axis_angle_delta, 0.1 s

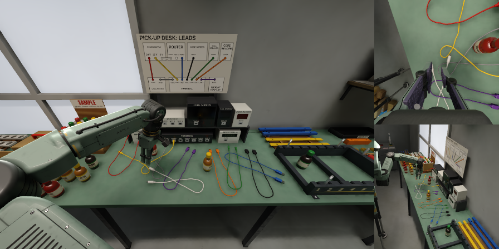R 642 182 136, -4 24 -97, 96 -27 -11, 20. Base. Head 0 33. Camera 245 0 579, 84 0 -54, 0 -100 0

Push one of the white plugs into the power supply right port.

position: -2.2 -1.5 -4.2; rotation: -0.07 0.13 0.99 7.6
base: 0.0 0.0 0.0
